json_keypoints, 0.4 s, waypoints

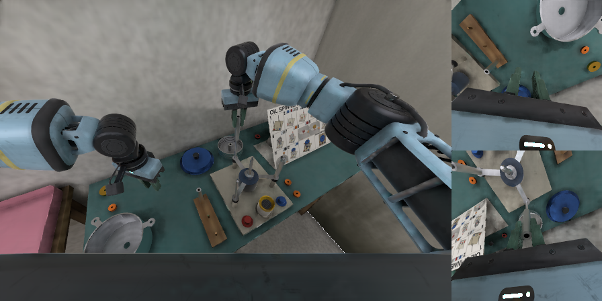R 592 -45 295, -1 0 -100, -22 98 0, 17. L 384 230 212, 0 0 -100, 28 96 0, 24. Base. Camera 146 0 633, 67 0 -74, 0 -100 0
{"right": {"points": [593.0, -44.9, 414.8, 596.4, -62.5, 294.8, 588.3, -26.7, 294.9]}, "left": {"points": [383.7, 229.3, 332.4, 390.1, 250.6, 212.4, 377.8, 208.5, 212.3]}, "base": [0.0, 0.0, 0.000]}

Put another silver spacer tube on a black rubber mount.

{"right": {"points": [592.0, -45.3, 353.8, 593.5, -54.7, 233.8, 589.1, -35.2, 233.8]}, "left": {"points": [383.6, 229.1, 332.3, 390.1, 250.6, 212.4, 377.8, 208.5, 212.2]}, "base": [0.1, -0.2, 0.000]}
